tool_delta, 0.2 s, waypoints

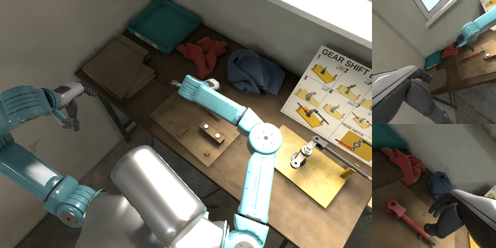R 40 923 579, 1 100 -1, 70 1 71, 26, tips 15 26 124, 24 67 126, 6 67 125. L -334 670 394, 0 100 0, -24 0 -97, 96, tips 15 12 123, 21 -106 124, 4 -106 125. Base. Camera 1830, -5 89 45, 100 5 0

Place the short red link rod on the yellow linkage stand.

R529496516500501500501t500500500m500500500 L500500501500500500500 B500500500
